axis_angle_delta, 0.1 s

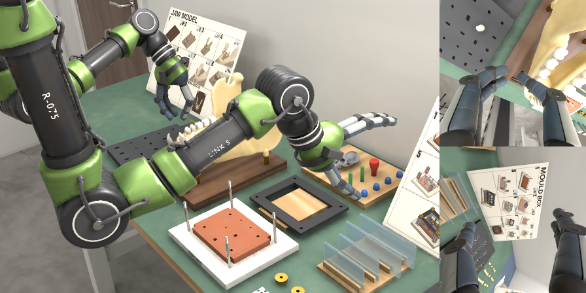R 587 -334 261, 86 -18 -48, 49 -1 87, 126, tips 0 -75 146, 12 74 147, -12 74 147. L 520 252 166, 0 -1 -100, 43 -90 1, 16, tips 0 17 145, 12 -16 146, -12 -16 147. Base. Camera -93 -938 809, 45 74 -49, 82 -57 -10

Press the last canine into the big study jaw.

right position: 0.0 0.0 0.0; thumb: 0.0 0.0 0.0; index: 0.0 0.0 0.0; middle: 0.0 0.0 0.0
left position: 0.8 5.7 -3.4; rotation: 0.18 -0.04 -0.98 2.8; gripper: 1.6; thumb: 0.0 0.0 0.0; index: 0.0 0.0 0.0; middle: 0.0 0.0 0.0
base: 0.0 0.0 0.0
